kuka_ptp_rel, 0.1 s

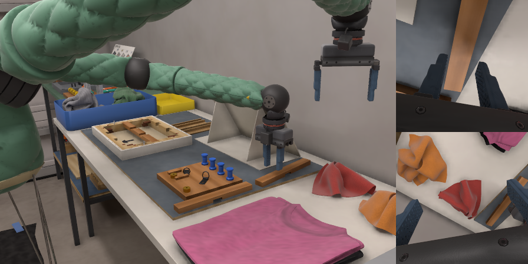R joints -32 116 26 97 110 -78 -21, 734 -624 322, 1 0 -100, -63 78 0, 110. L joints 78 -11 -91 61 -101 84 73, 778 -381 62, 0 0 -100, 0 -100 0, 38. Torso joints 689. Base. Camera -107 -1094 530, 61 74 -30, 76 -64 -4

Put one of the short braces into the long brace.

L: PTP_REL {A1 -0.42, A2 -0.08, A3 -0.29, A4 -0.34, A5 -0.23, A6 -0.42, A7 -0.17}
